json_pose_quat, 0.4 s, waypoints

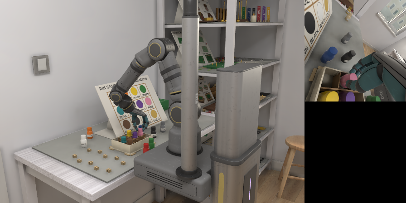R 363 -67 81, 0 0 -100, -50 -87 0, 16, tips 12 25 104, 18 52 105, 3 54 105. Base. Camera -536 922 559, 62 -75 -25, -77 -63 -2
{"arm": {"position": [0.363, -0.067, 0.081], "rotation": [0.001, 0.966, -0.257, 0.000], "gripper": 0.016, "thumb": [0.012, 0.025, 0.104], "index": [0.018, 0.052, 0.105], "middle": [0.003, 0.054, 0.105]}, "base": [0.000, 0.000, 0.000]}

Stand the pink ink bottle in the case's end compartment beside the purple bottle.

{"arm": {"position": [0.363, -0.066, 0.072], "rotation": [0.000, 0.966, -0.257, 0.000], "gripper": 0.001, "thumb": [0.013, 0.038, 0.100], "index": [0.018, 0.044, 0.102], "middle": [0.004, 0.050, 0.103]}}
